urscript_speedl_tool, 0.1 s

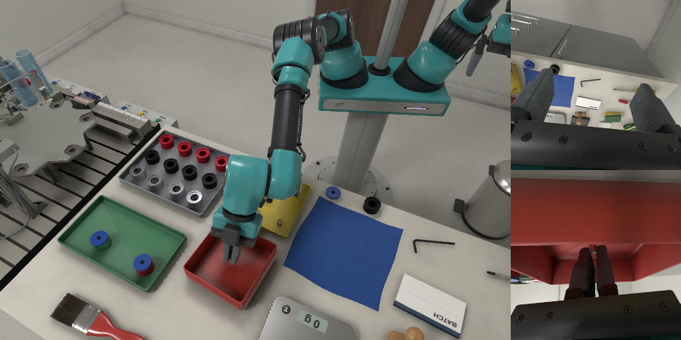R -64 688 339, -18 88 -44, 95 4 -31, 7. L 486 412 596, 0 100 0, 90 0 -44, 94. Camera 731, -1 76 64, 100 2 0

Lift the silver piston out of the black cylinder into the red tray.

speedl(in_tool([0.000, 0.000, 0.000, 0.00, 0.00, 0.00]), a=5) # right
rq_move(255) # right
speedl(in_tool([0.000, 0.000, 0.000, 0.00, 0.00, 0.00]), a=5) # left
rq_move(0) # left
